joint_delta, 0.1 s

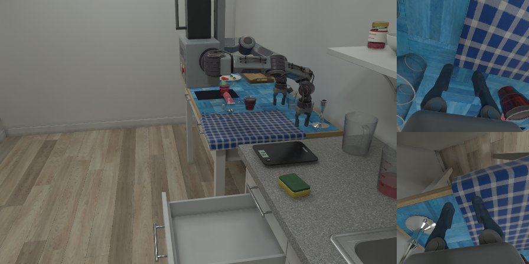R joints 91 9 56 48 64 -23 44, 491 -179 901, -1 0 -100, -100 0 1, 32. L joints 94 1 46 49 57 -31 -124, 490 130 907, -1 0 -100, -100 0 1, 34. Torso joints 555. Base. Camera -237 -1608 1546, 13 90 -41, 99 -15 -1

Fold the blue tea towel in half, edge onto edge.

R461473476442469488493500 L446472465431464485501500
